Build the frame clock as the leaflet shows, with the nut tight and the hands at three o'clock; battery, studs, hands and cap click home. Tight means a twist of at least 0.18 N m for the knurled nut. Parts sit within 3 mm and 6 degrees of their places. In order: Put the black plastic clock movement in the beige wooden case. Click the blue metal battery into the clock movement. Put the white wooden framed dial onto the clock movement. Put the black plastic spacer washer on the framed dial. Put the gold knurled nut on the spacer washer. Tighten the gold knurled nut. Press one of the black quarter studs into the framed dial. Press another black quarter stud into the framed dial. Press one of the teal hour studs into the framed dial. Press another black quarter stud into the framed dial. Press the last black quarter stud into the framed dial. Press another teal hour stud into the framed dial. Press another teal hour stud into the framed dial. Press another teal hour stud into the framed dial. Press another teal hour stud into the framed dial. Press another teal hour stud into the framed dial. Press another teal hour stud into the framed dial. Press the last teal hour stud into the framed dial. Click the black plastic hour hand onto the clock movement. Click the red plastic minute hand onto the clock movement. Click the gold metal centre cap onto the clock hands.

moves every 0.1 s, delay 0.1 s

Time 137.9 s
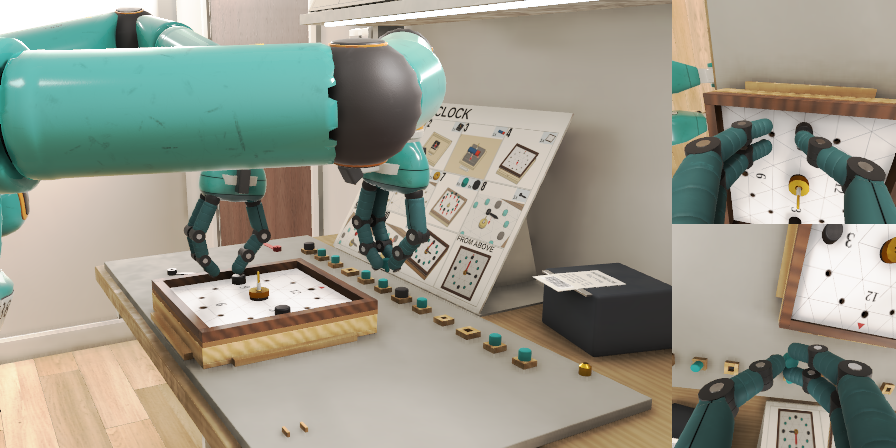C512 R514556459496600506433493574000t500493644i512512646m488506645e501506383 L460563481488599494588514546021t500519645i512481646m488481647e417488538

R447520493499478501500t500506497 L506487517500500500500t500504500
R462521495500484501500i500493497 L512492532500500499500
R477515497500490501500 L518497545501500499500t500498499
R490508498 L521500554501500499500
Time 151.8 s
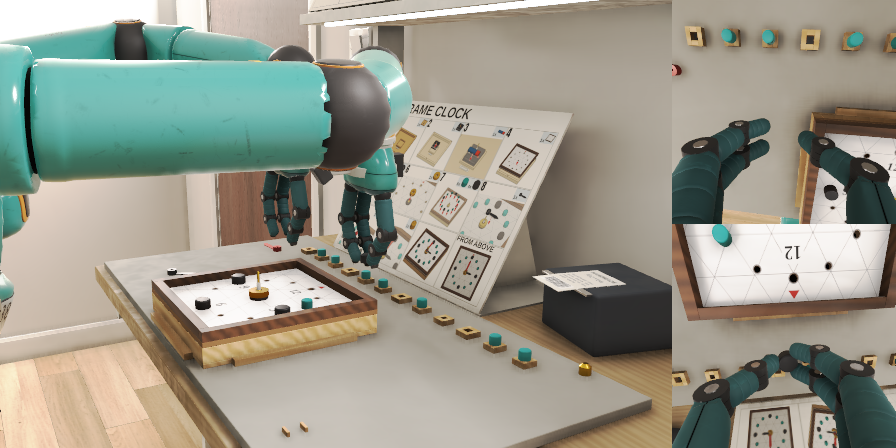C512 R508561480498600507454493589008t500488645i512513646m488513647e497509401 L478559511495600508547509412027t500522646i512479646m488478646e416493541

R466514489 L526518550
R481515494 L521522540500500499500
R493509498 L513519526
R498502500 L507512512
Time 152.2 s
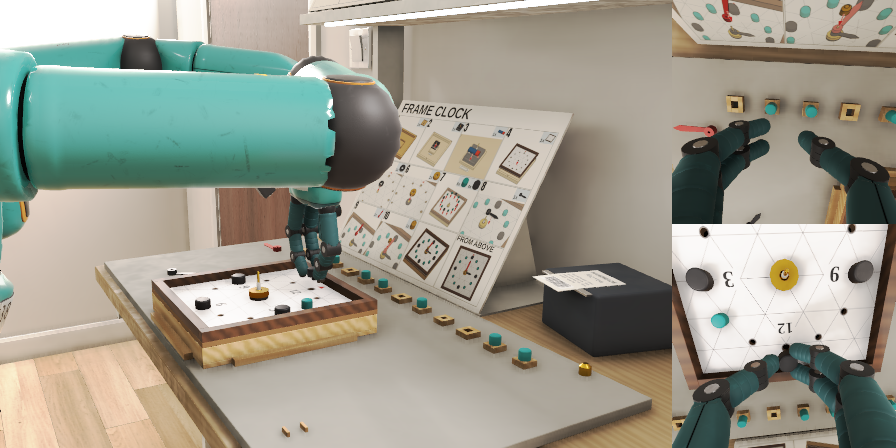C512 R490564474498600506454493589008t500488645i512513646m488513647e499513396 L490564535496600506547507412027t500522646i512479646m488478646e419499539

R499500500
L501501500
hold
hold
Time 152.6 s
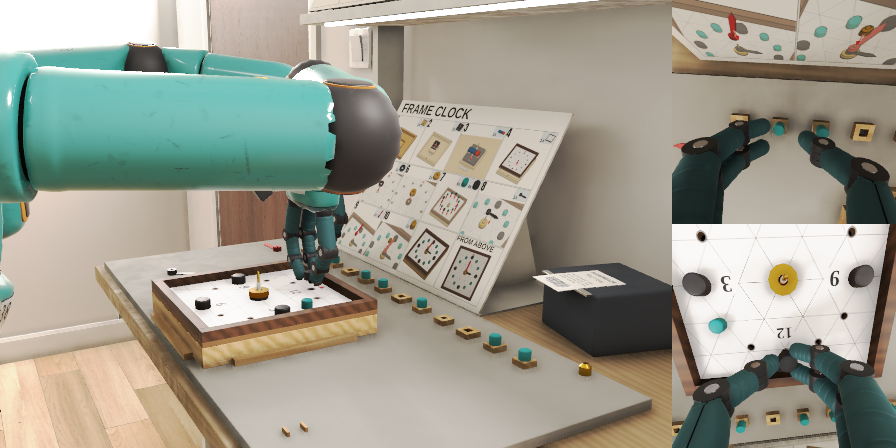C512 R489565474497600506454493589008t500488645i512513646m488513647e499513396 L492568538496600506547507412027t500522646i512479646m488478646e420501538

R500501500
R500503500
R500505500
R500506500
R500506500
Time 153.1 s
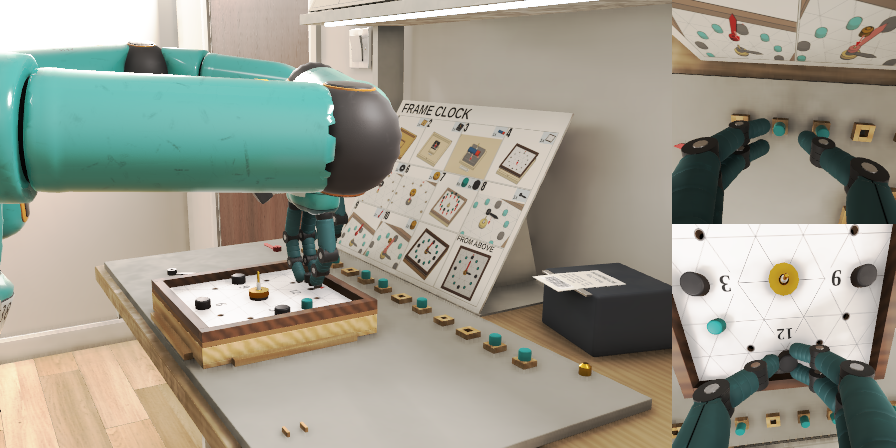C512 R490566474497600506454493589008t500488645i512513646m488513647e499514396 L492568538496600507547508412027t500522646i512479646m488478646e420501539

R500505500
R500504500
R500500500
hold
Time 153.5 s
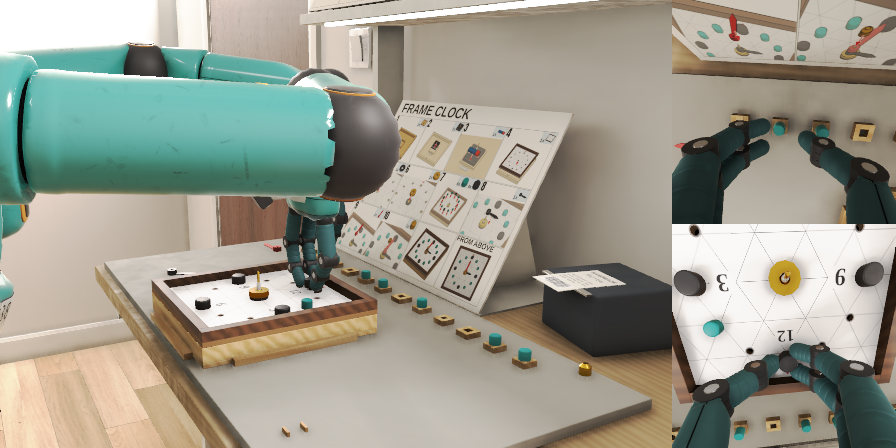C512 R490567474497600506454493589008t500488645i512513646m488513647e499514396 L492567538496600507547508412027t500522646i512479646m488478646e420501539

hold
hold
hold
hold
Rt500504499i500497499m500495499
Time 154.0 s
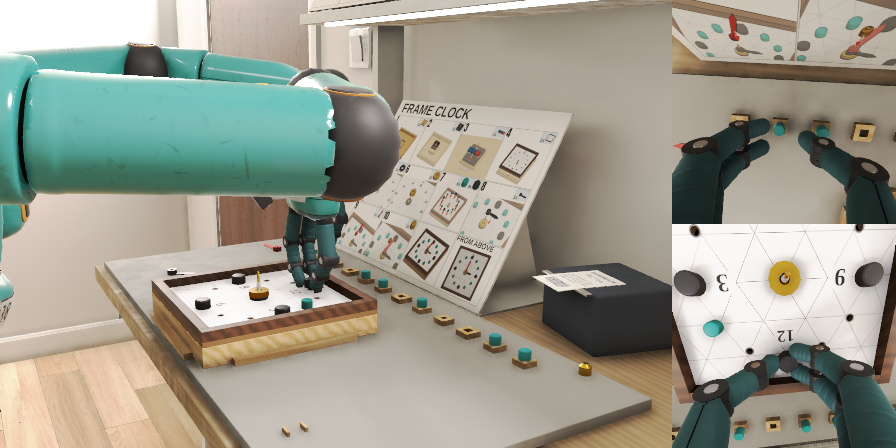C512 R490567474497600506454493589008t500488645i512513646m488513647e499514396 L492568538496600507547508412027t500522646i512479646m488478646e420501539

Rt500499500i500499500m500499500
Rt500498500i500502500m500501500
R500500500t500497500i500503500m500503500
Rt500497500i500504500m500504500
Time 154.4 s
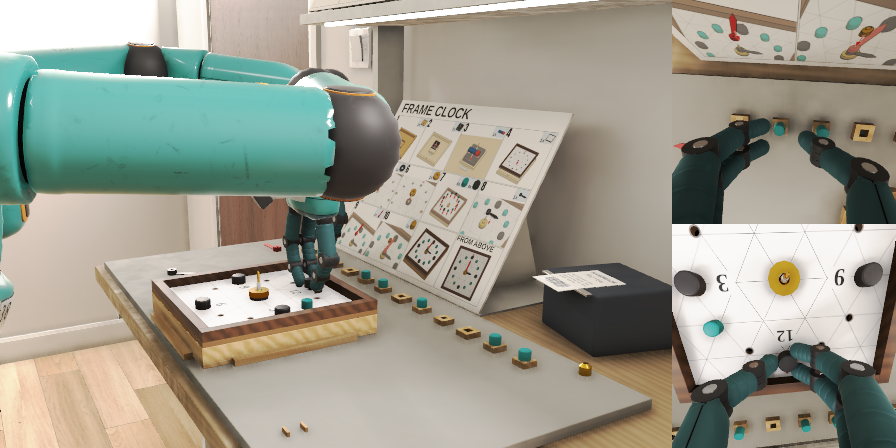C512 R489567474497600506454493589011t500486645i512514647m488515648e499514396 L492567538496600507547508412027t500522646i512479646m488478646e420501539

Rt500494500i500506500m500506499
Rt500494500i500504500m500504499
Rt500494500i500502500m500502499
Rt500495500
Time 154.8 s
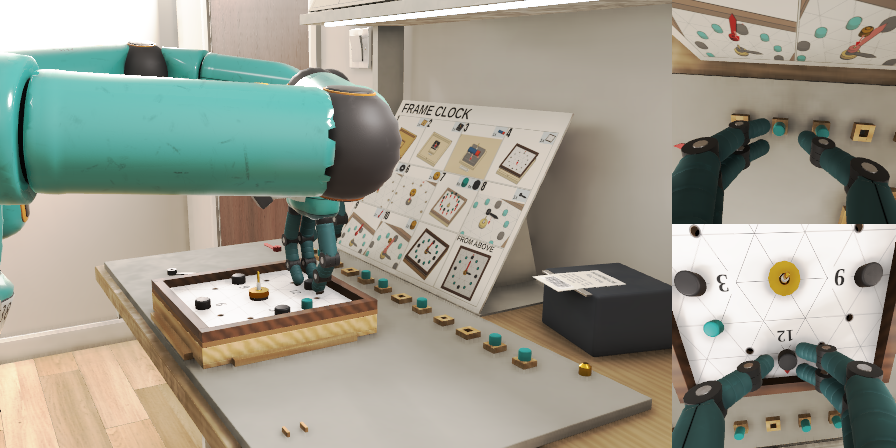C512 R489567474497600506454493589021t500481645i512520647m488520647e499514396 L492568538496600507547508412027t500522646i512479646m488478646e420501539

Ri500499500
hold
R500500500
Rt500500501
R500499500
Rt500501501 L499502500t500499500
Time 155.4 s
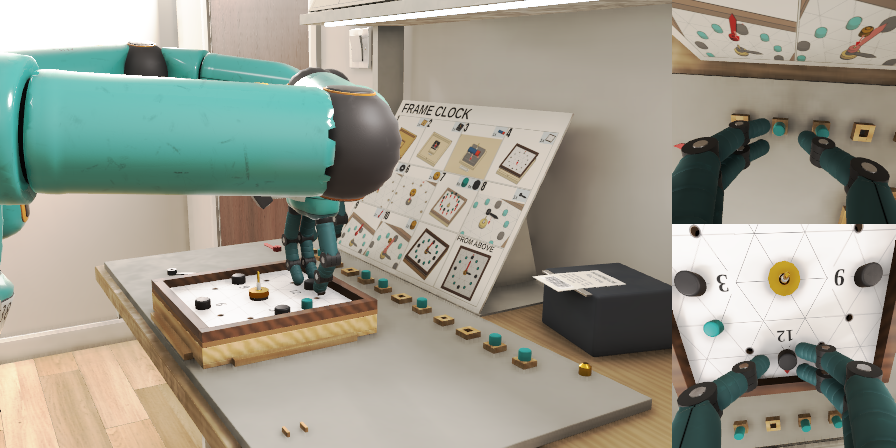C512 R489567474497600506454493589025t500477645i512519647m488520647e499514396 L492568538496600507547508412027t500522646i512479646m488478646e420501539

Rt500502500 L497506501t500495499i500503500m500503500
R500496500501501501500 L497511501t500497500
R500490499502501502500 L498513500i500501500m500502500
R500489500503500502500 L500511500t500495499i500504499m500504499
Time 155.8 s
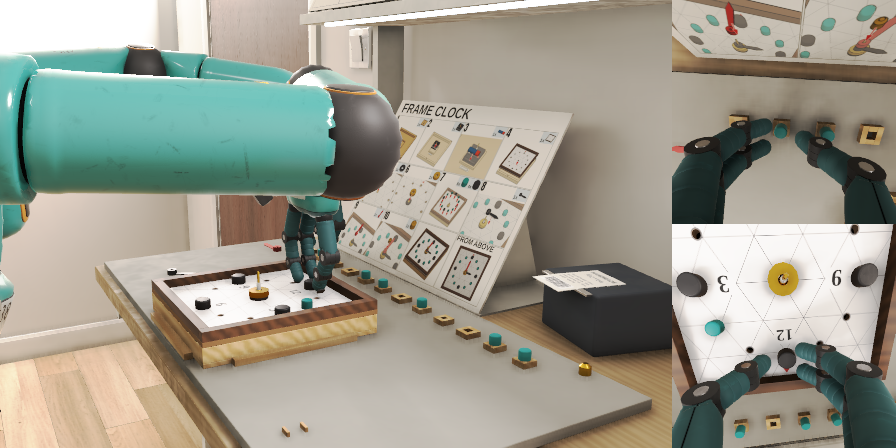C512 R489566474497600507455492589023t500479646i512519647m488520647e499514396 L491570539496600507547508412022t500519645i512481646m488480646e419502539

R499492502 L501507500t500495500i500504500m500505500
R496495507502500501500
R493498513503500501500 Lt500497501i500503501m500504501
R493501513502500501500 Lt500496500i500504500m500504500
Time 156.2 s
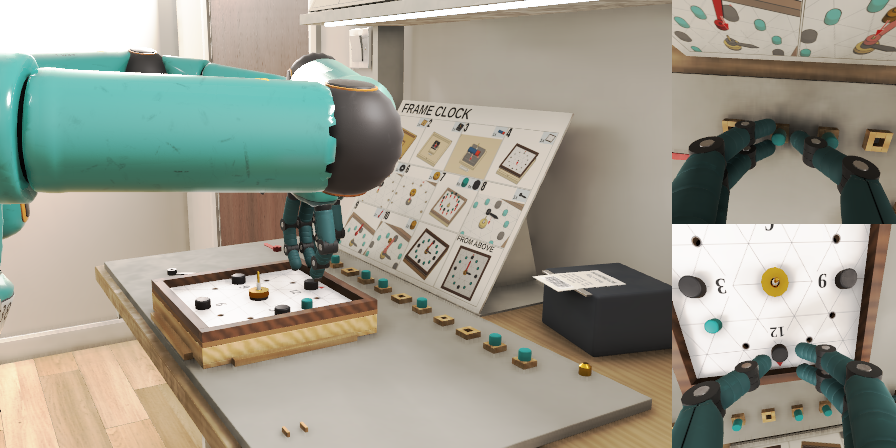C512 R488562476494599511455488588023t500479646i512519647m488520647e499513395 L491573539496600507547508412013t500515645i512484646m488485646e420504539

R496503508501500501500 Lt500495500i500504500m500505500
R498504504 Lt500495500i500505500m500500499
R499506501 Lt500495500i500499500m500499500
R500506500 Lt500499499i500501499m500502499
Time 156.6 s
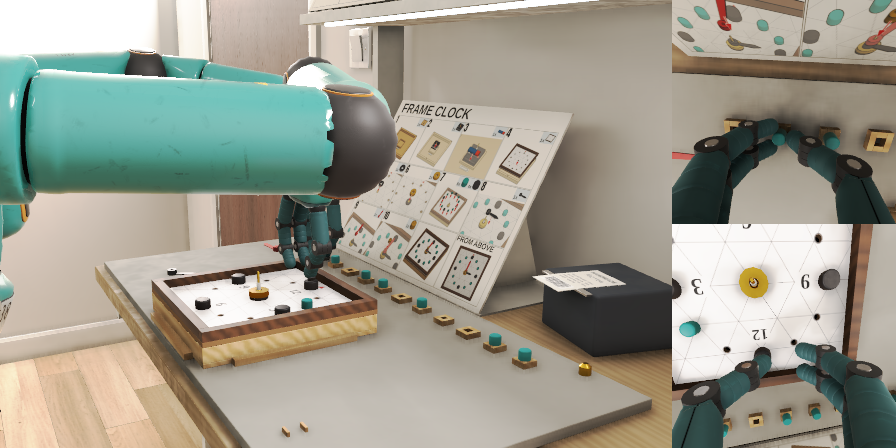C512 R486564479493599512455486588023t500479646i512519647m488520647e498514398 L491573539496600507547508412007t500510646i512486647m488486647e419504539

R500506500 Lt500497498i500504498m500505499
R500506500 L500498500t500495497i500508498m500508498
L500493500t500493497i500509497m500509497
R500502500 L499483497499499499500
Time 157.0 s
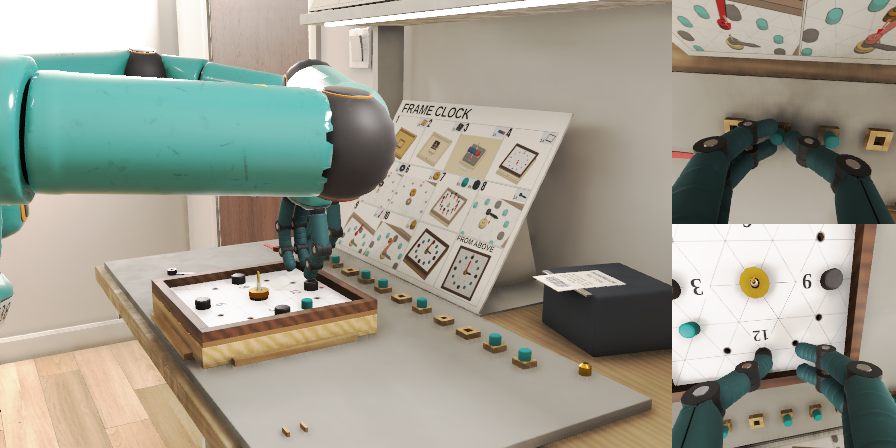C512 R487564479494599512455486588021t500481645i512519647m488520647e498515398 L491573539496600507547508412004t500508644i512487647m488487647e419504539

R500496500 L497473493500497500500m500507498
R504490500t500496501i500503500m500502500 L491468482500494500500
R511485498500500500500 L483470466500488500500m500506498
R525488495499500499500t500498500 L477478454500484500500
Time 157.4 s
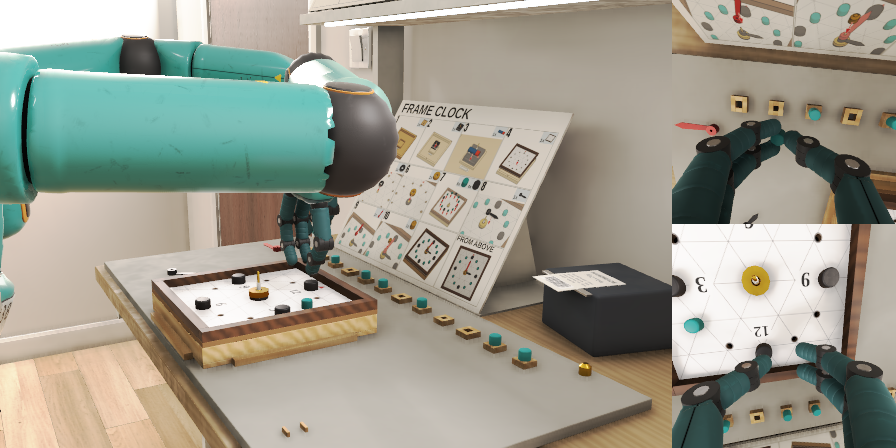C512 R488561479493599512455486588024t500479646i512520647m488520647e498514398 L488561533497600506553507416002t500508644i512489646m488489646e417498541

R541495493498500499500i500501500 L474490448500482501500
R554501491497500499500 L472499446500480501500
R559503490497500498500 L472501444500480501500e501490497
R557510490498500498500 L472500444499480501500
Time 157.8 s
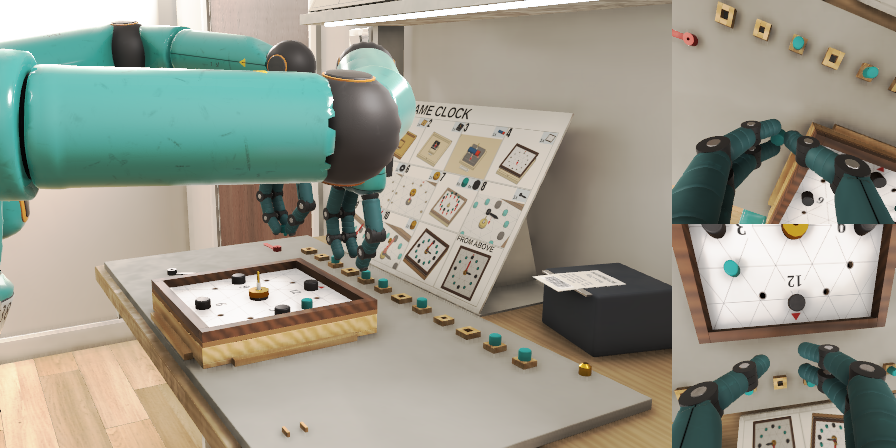C512 R507560475494599509455489589027t500478646i512522647m488521647e499511397 L477557510496600506574507433002t500508644i512489646m488489646e414493542

R550521490498500498500 L472500444499480501500
R537524493 L472501444499480501500
R520516497 L473502445500480500500
R508507499 L474508448500481500500
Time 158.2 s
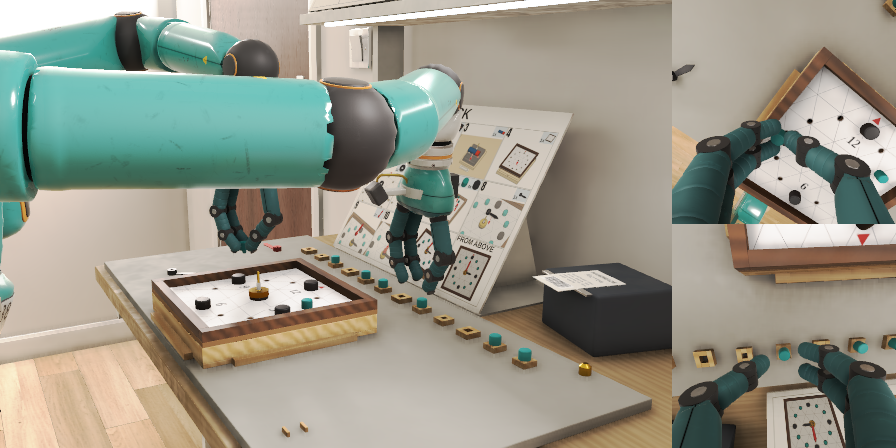C512 R524566472495600507455492589027t500478646i512522647m488521647e498513399 L466558489494600504589507454002t500508644i512489646m488489646e417490539

L476517454500483501500
L482518466499487501500
L490511481499493501500e509503491
L496504492499497500500e504500495
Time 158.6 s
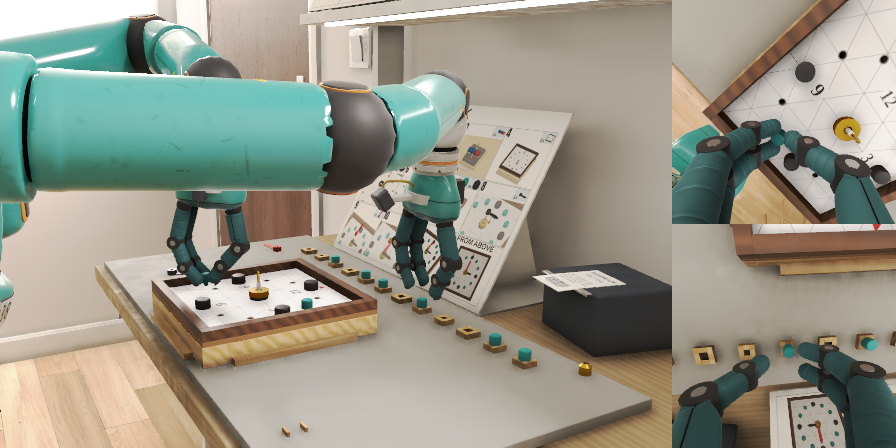C512 R526568471496600507455492589027t500478646i512522647m488521647e498514400 L456564468493600502597507478002t500508644i512489646m488489646e424491532

Re500497499 L499501498500499500500e502499499
Le500500500
hold
R500501500499500500500
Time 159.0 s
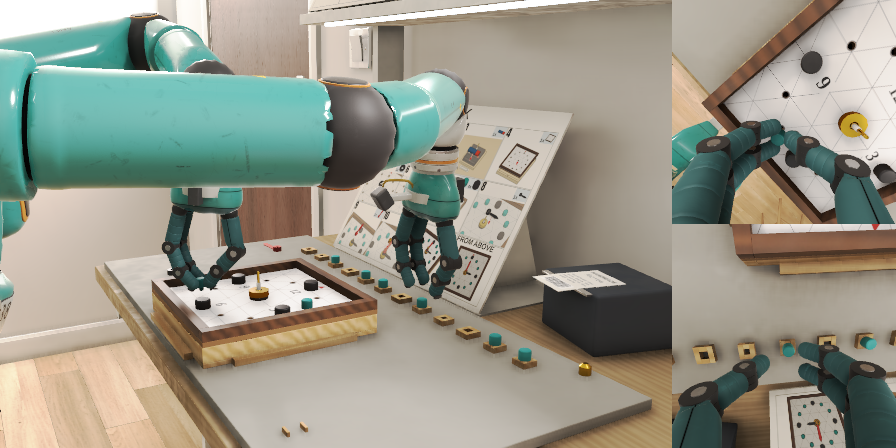C512 R526568471497600507455492589027t500478646i512522647m488521647e498513400 L455564467493600502598507479002t500508644i512489646m488489646e425491531

R500500500
hold
L500501500
L500503500
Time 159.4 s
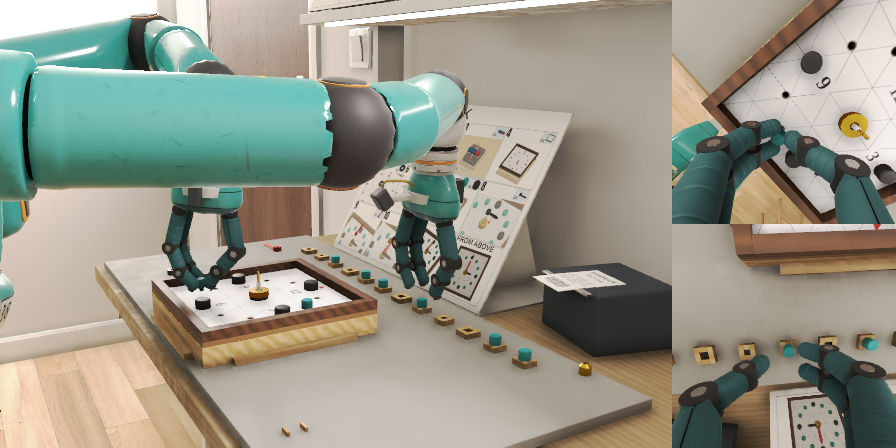C512 R526568471497600506455493589027t500478646i512522647m488521647e498513400 L455564467493600502598507479002t500508644i512489646m488489646e425491531

L500505500
L500506500
L501506500
L501506500
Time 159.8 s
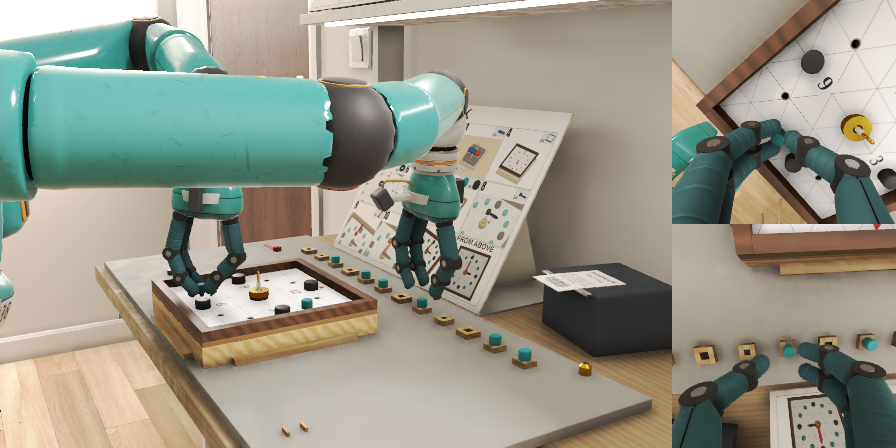C512 R526568471497600506455493589027t500478646i512522647m488521647e498513400 L455566467493600502598507479002t500508644i512489646m488489646e426492531

L500505500
L500500500
hold
hold
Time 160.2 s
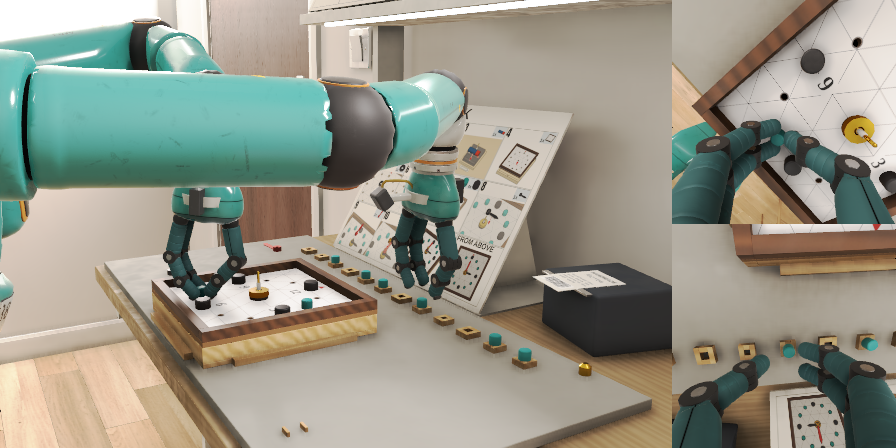C512 R526568471497600506455493589027t500478646i512522647m488521647e498513400 L456567467493600502598507479001t500508644i512489646m488489646e426493531

hold
hold
hold
L500500500m500506498
Lt500497498i500503499m500504498
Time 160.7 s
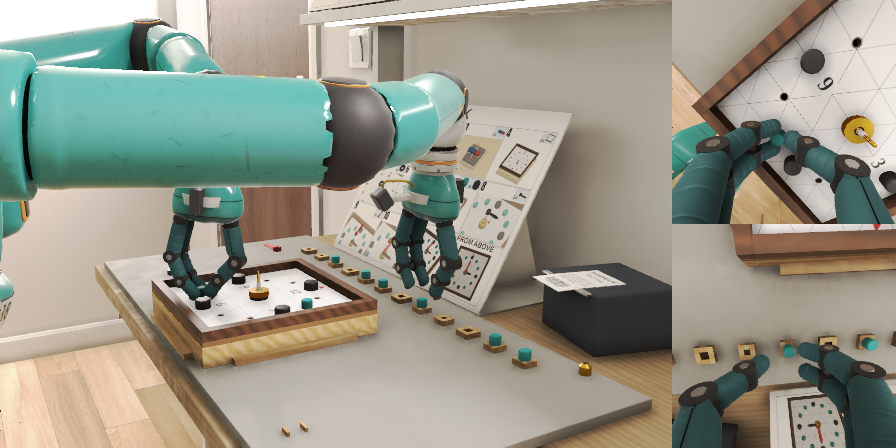C512 R526568471497600506455493589027t500478646i512522647m488521647e498513400 L456567467493600502598507479001t500508644i512489646m488489646e426493531

Lt500503500i500499500m500499500
Lt500509501i500495501m500495500
Lt500510501i500494500m500494500
Lt500510501i500494500m500493500
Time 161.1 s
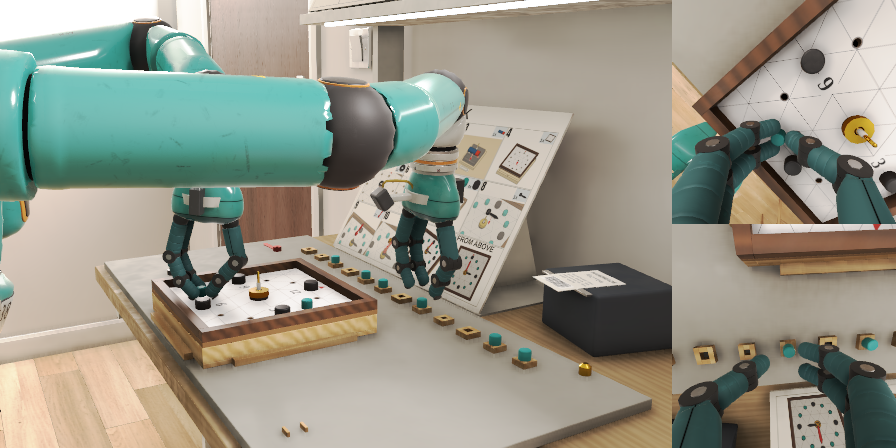C512 R526568471497600506455493589027t500478646i512522647m488521647e498513400 L456567467493600502598507479005t500511644i512488646m488488646e426493531

L500500500t500508501i500497500m500496500
Lt500506501m500499500
hold
Lt500503501
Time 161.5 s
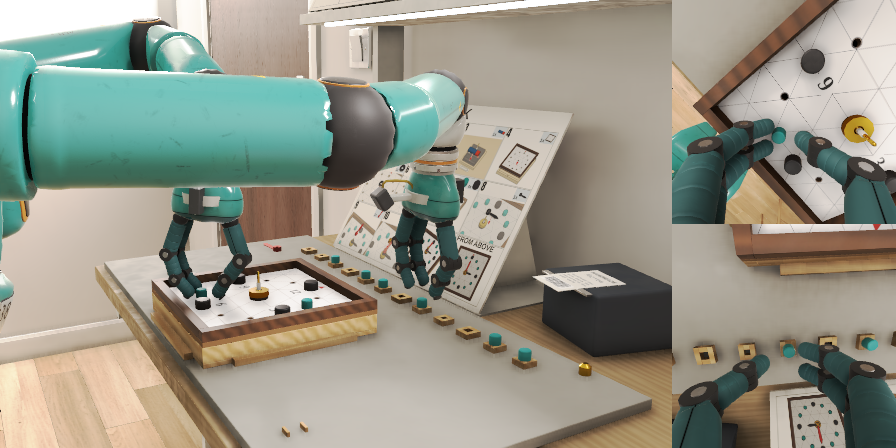C512 R526568471497600506455493589027t500478646i512522647m488521647e498513400 L455567467493600502598507479020t500520645i512483646m488483646e426492531

hold
L500500500
hold
Lt500501501
L501499500t500501501
L501495500500500501500t500500501
Rt500503500i500497500m500497500 L500490500500500503500t500499500
R499503501t500503499i500498499m500498499 L499489500500500503500t500498499
R499508501t500502500i500498500m500498500 L497492500501500503500t500498499
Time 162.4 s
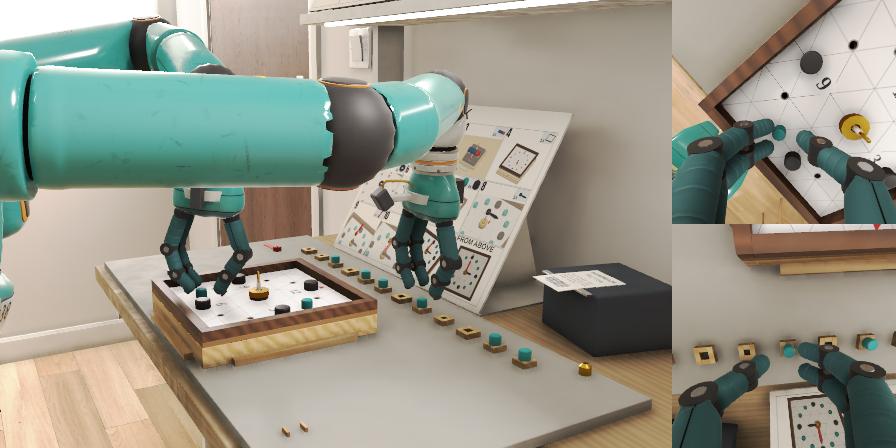C512 R526568471497600506455493589026t500478646i512521647m488521647e498513400 L456564467491600502597509479020t500520646i512483646m488483646e426491531

R499512501t500502500i500498500m500498500 L491496502501500503500
R500514501t500505499i500496499m500496499 L485499504500500503500t500499500
R500511500t500505500i500495500m500495500 L486502504
R500506500t500504500 L492504502
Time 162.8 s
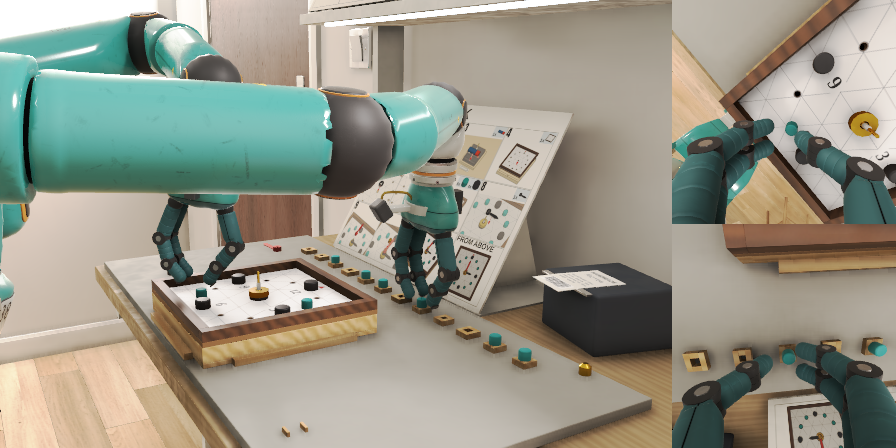C512 R526572472496600506455493589020t500481645i512518646m488518646e497515400 L452562468487599502597513479019t500519645i512483646m488483646e425490531

Rt500503501i500497501m500496501 L497505500
Rt500504500i500496500m500496500 L500506500
Rt500505500i500495500m500500499 L500506500
Rt500505500i500499500m500500499 L500506500
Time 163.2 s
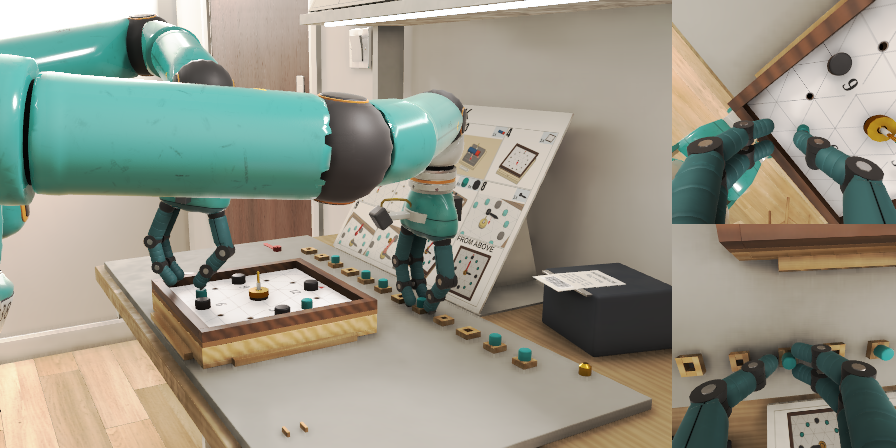C512 R526574472497600506455493589012t500485645i512515647m488515647e497516401 L450564469487599502597513479018t500518645i512483646m488483646e424491532

Rt500505500 Lt500502501
Rt500505500i500500499
Rt500501500i500497499 L498500500t500504502
Rt500503498i500494498m500497499 L498494501t500508502i500497500m500497500
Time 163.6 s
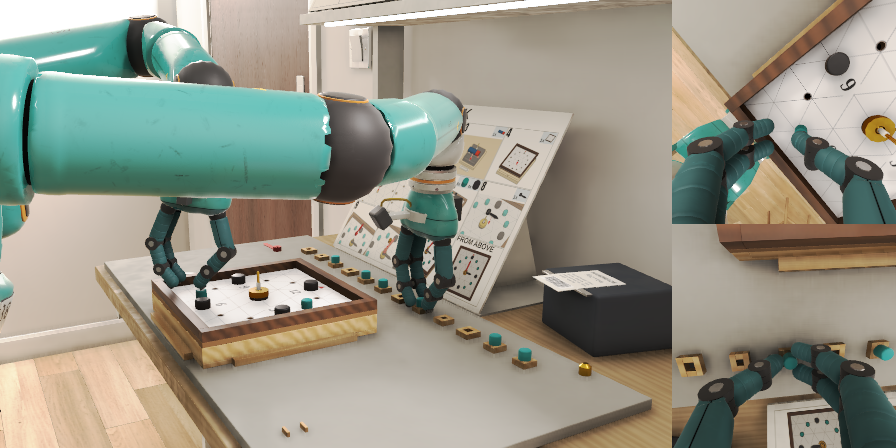C512 R526574472497600506455493589007t500491646i512515647m488516646e497516400 L450564468488599502597513479016t500516644i512483646m488483646e424491532

R500496500t500505496i500491497m500494498 L503488505500502501500t500509502i500496501m500495501
R500491500t500507496i500490497m500493498 L509485511500505500500t500505500i500496500
R497479499500497500500 L519490523500510499500t500501499m500497500
R491469498500493500500i500494498 L529496535500515498500m500499500
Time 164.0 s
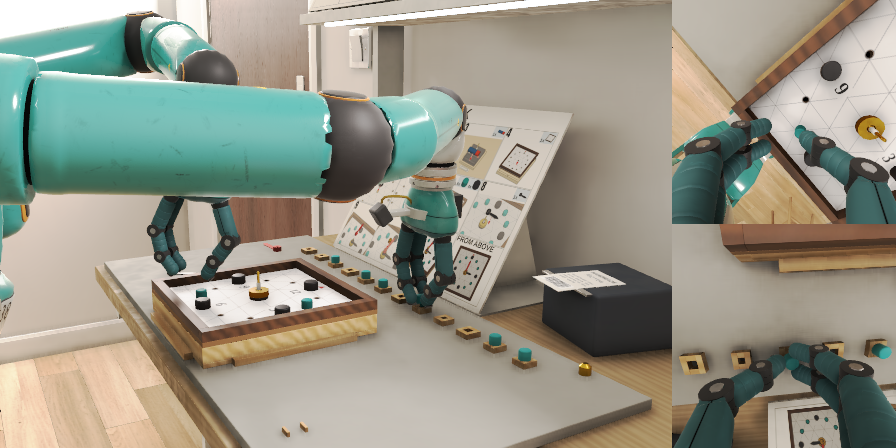C512 R526572472497600506455493589002t500493644i512512646m488514646e497515400 L451560471487599503596514476027t500524646i512480647m488479647e423490533

R478466496500483500500 L536500543500518499500e490503511
R463468492500473500500 L538501547499520499500t500499500e492502508
R451481489500464500500 L539500548499521498500
R444497488500458500500e504500483 L539500548499521497500
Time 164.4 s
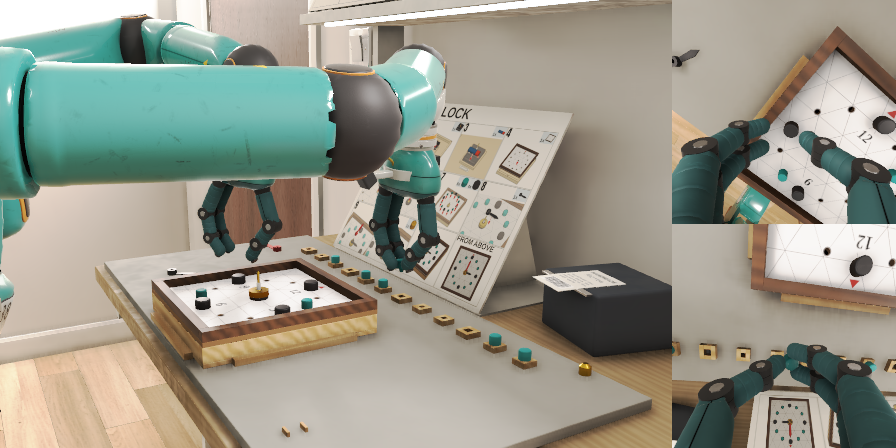C512 R517559470496600505435493576002t500493644i512511646m488513646e499509396 L466559488489599505587512453027t500523645i512478646m488478647e419491537

R448514489500461501500e503508488 L539501548499521498500
R458522492500469501500 L540501548499521498500
R473519495499480501500 L540505547499521498500
R487509497499490501500 L539511546499520498500
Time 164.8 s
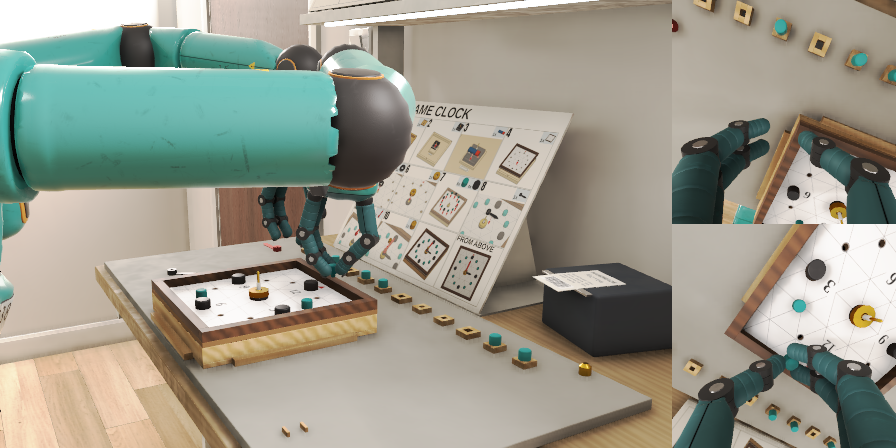C512 R496562466494600503405493531002t500493644i512511646m488513646e500512390 L483559509493600506569509428027t500522645i512478646m488478647e419494538

R496503499 L532518539500517498500
L524523529500513498500
L513518516500508499500
L505508505
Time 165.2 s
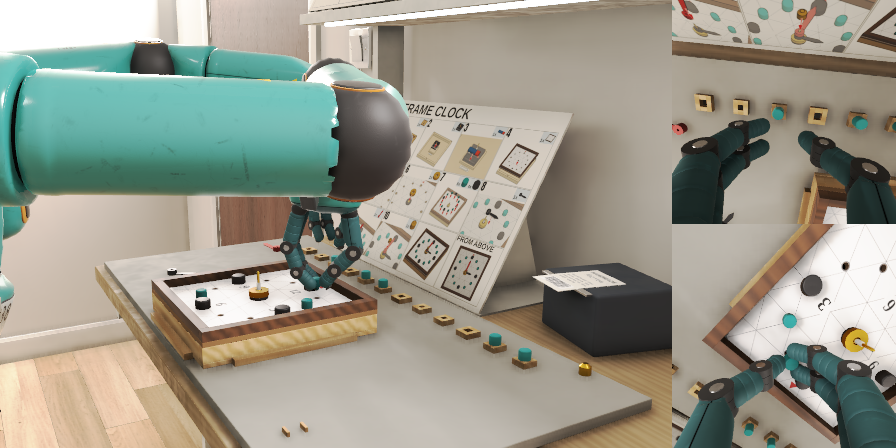C512 R492564465493600501403493522002t500493644i512511646m488513646e500513390 L496566526496600505549507413027t500522645i512478646m488478647e425501534

hold
hold
hold
R500502500
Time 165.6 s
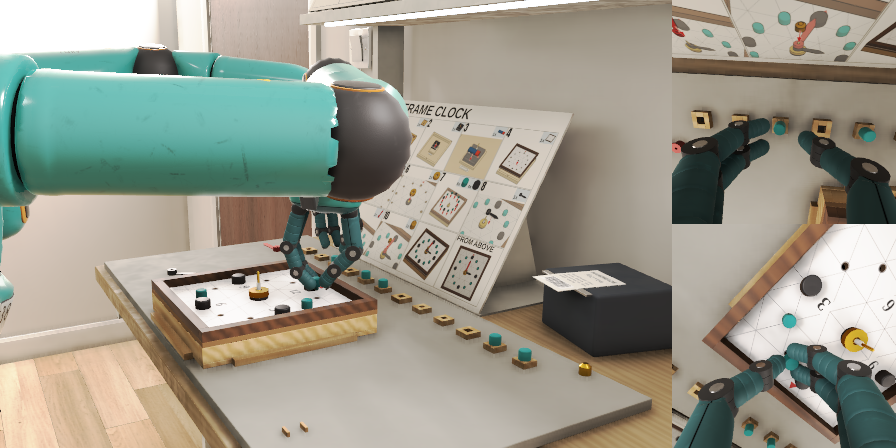C512 R492564465493600501403493522002t500493644i512511646m488513646e500513390 L497568528496600506547507412027t500522645i512478646m488478647e426503533

R500504500
R500505500
R500505500
R500506500
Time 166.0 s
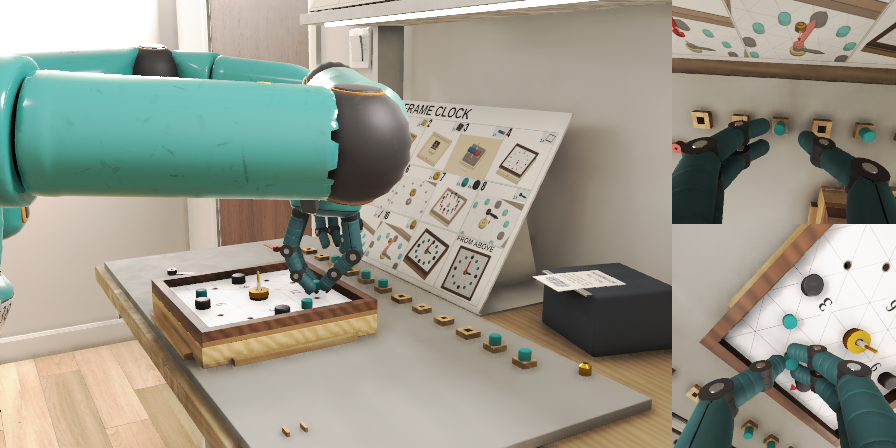C512 R492566465493600501403493522002t500493644i512511646m488513646e500514390 L497568528496600506547507412027t500522645i512478646m488478647e426503533

R500506500
R500505500
hold
R500500500
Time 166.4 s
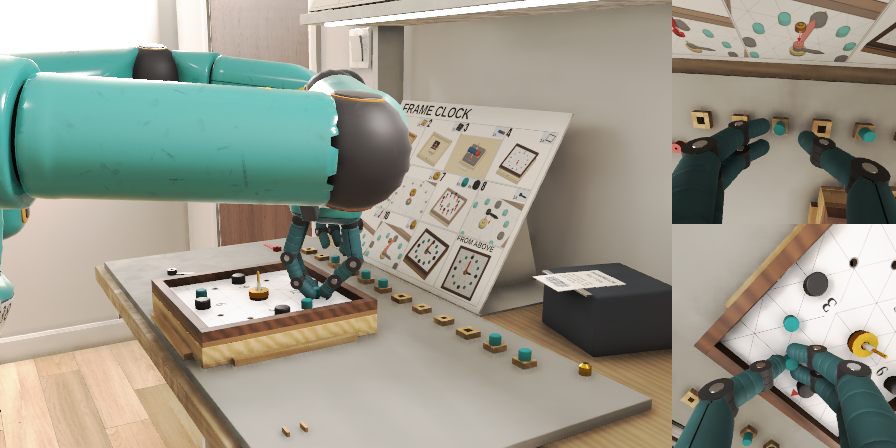C512 R493568465493600501403493522001t500494644i512511646m488513646e500515390 L497568528496600506547507412027t500522645i512478646m488478647e426502533

hold
hold
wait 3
Rt500504499i500496499m500497499
Rt500501500i500499500m500499500
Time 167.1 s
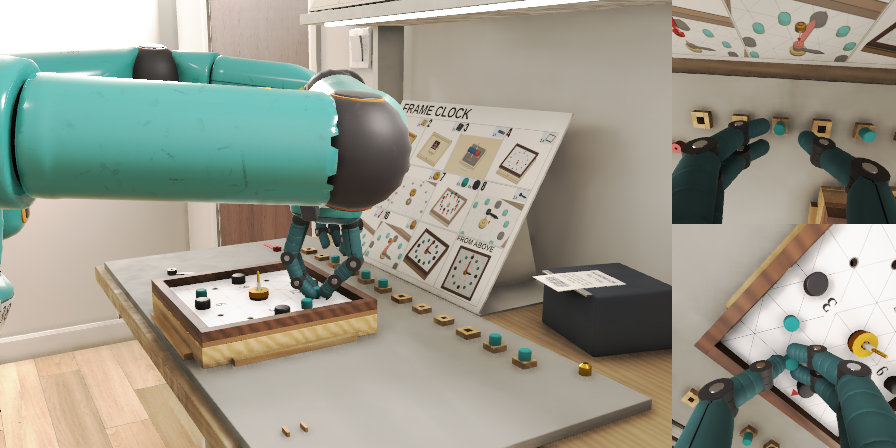C512 R493568465493600501403493522001t500493644i512511646m488513646e500515390 L497568528496600506547507412027t500522645i512478646m488478647e426503533

R500500500t500499500i500501500m500501500
R500500500t500498500i500502500m500502500
Rt500496500i500504500m500504500
Rt500496500i500505500m500505500
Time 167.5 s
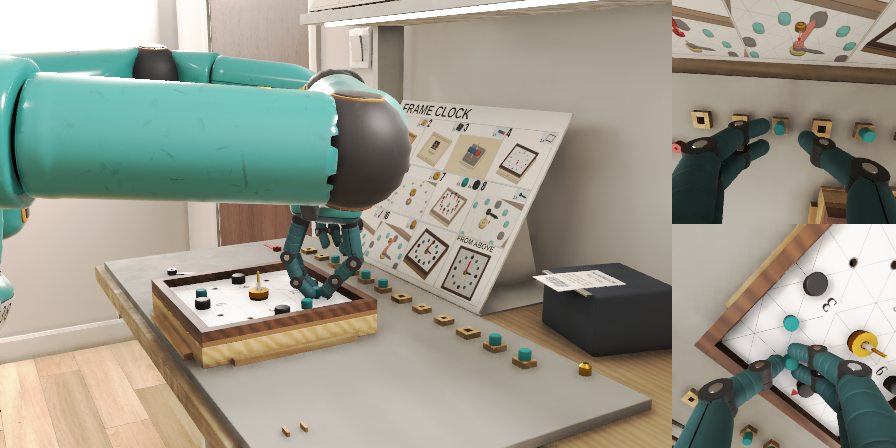C512 R493567465493600501403493522004t500492644i512512646m488514646e500515390 L497568528496600506547507412027t500522645i512478646m488478647e426503533

Rt500496500
Rt500497500i500502500m500501500
Rt500497500m500497500
hold
